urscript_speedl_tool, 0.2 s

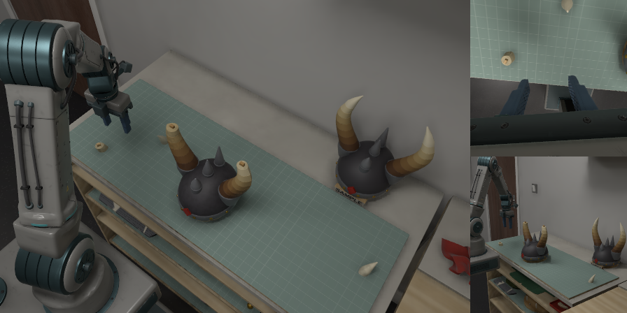R -312 852 744, 2 100 1, 91 -1 -43, 56. Base. Camera 1042, 1 80 60, 100 -2 0

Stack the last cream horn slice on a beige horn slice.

speedl(in_tool([0.000, -0.163, 0.133, 0.02, -0.01, 0.72]), a=5)
rq_move(126)
set_base([0.000, 0.000, 0.00])
